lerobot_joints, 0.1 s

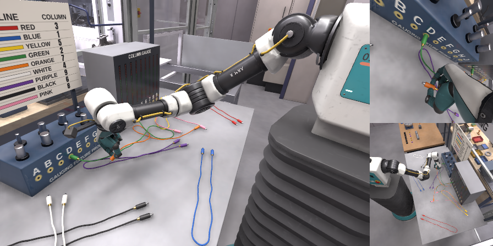R joints 10 46 84 29 -107 78, 333 -546 52, -25 39 -89, -7 -92 -38, 2, tips 18 34 106, 19 57 108, 6 45 63, -10 42 56, -22 42 51. Torso joints 430. Base. Camera 619 -22 515, -67 -56 -48, -67 74 8
{"j1.pos": 9.6, "j2.pos": 45.6, "j3.pos": 83.8, "j4.pos": 28.8, "j5.pos": -107.4, "j6.pos": 78.4, "grip.pos": 2, "thumb_x.pos": 18.3, "thumb_y.pos": 34.3, "thumb_z.pos": 105.8, "index_x.pos": 18.8, "index_y.pos": 57.3, "index_z.pos": 107.6, "middle_x.pos": 6.4, "middle_y.pos": 44.7, "middle_z.pos": 62.8, "ring_x.pos": -9.7, "ring_y.pos": 42.1, "ring_z.pos": 56.0, "little_x.pos": -21.8, "little_y.pos": 41.9, "little_z.pos": 50.7, "t1.pos": 429.8, "forward.pos": 0.0, "left.pos": 0.0, "turn_left.pos": 0.0}

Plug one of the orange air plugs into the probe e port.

{"j1.pos": 9.5, "j2.pos": 44.8, "j3.pos": 83.9, "j4.pos": 25.8, "j5.pos": -106.9, "j6.pos": 88.1, "grip.pos": 0, "thumb_x.pos": 18.7, "thumb_y.pos": 38.3, "thumb_z.pos": 103.9, "index_x.pos": 19.4, "index_y.pos": 52.9, "index_z.pos": 105.1, "middle_x.pos": 6.5, "middle_y.pos": 44.8, "middle_z.pos": 62.7, "ring_x.pos": -10.1, "ring_y.pos": 41.7, "ring_z.pos": 56.7, "little_x.pos": -21.4, "little_y.pos": 41.7, "little_z.pos": 51.1, "t1.pos": 429.8, "forward.pos": 0.0, "left.pos": 0.0, "turn_left.pos": 0.0}
